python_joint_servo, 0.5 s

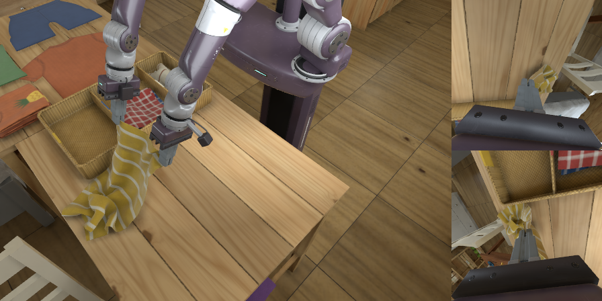R joints -10 26 24 93 0 15 -77, 547 -99 212, 38 7 -92, -92 6 -38, 2. L joints -12 24 31 90 0 14 -76, 529 91 190, 35 -7 -94, 94 6 34, 2. Torso joints 770. Base. Camera 734 536 831, -42 -44 -79, -72 69 -1
right.servo_j([-0.183, 0.455, 0.414, 1.615, 0.001, 0.255, -1.341])
right.gripper.move(0.002)
left.servo_j([-0.206, 0.416, 0.543, 1.570, 0.008, 0.249, -1.329])
left.gripper.move(0.002)
torso.move(0.770)
base.move(0.000, 0.000, 0.000)

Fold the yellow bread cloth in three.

right.servo_j([-0.226, 0.301, 0.392, 1.686, 0.043, 0.232, -1.394])
right.gripper.move(0.000)
left.servo_j([-0.138, 0.214, 0.521, 1.676, 0.010, 0.214, -1.440])
left.gripper.move(0.001)
